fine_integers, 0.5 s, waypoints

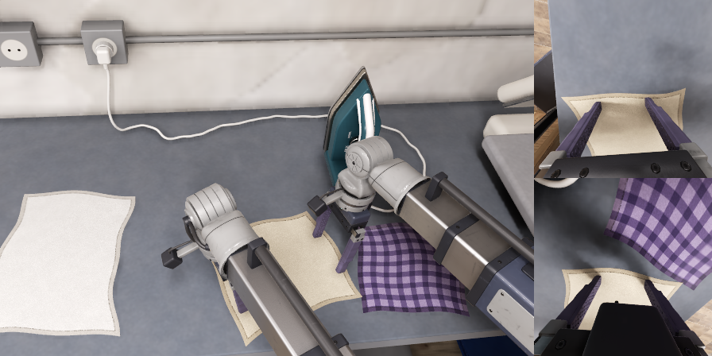R 561 -286 854, 7 14 -99, -90 44 0, 80. L 652 -101 854, -7 -14 -99, 90 -44 0, 80. Camera 313 310 1706, 39 -57 -73, -79 -61 6
56140,-28557,85421,-15840,25542,1231,7958,65172,-10078,85430,25914,16103,-2016,7976

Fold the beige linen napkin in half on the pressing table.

56344,-28578,85453,-15863,25561,1234,8000,65331,-10117,85445,25955,16094,-2056,8000
